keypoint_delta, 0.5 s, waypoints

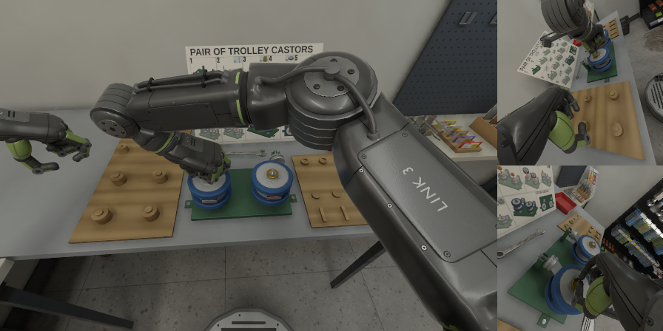R -89 380 306, 1 100 2, 99 -1 11, 5, tips 17 32 106, 19 60 108, 6 45 62, -10 43 56, -22 41 51. L -365 322 288, 0 100 1, -83 1 -56, 13, tips 18 -27 106, 17 -67 107, 6 -44 75, -10 -40 66, -22 -39 59. Base. Head 0 48. Camera 489, 0 74 67, 100 0 0

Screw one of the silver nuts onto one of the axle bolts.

R500501500493501495504501498t500496501i499506500m500498512r500497508l501498506 L499500499496500498504500503t500500500i499500500m501500500r500500500l500500500 B500501500 E501499
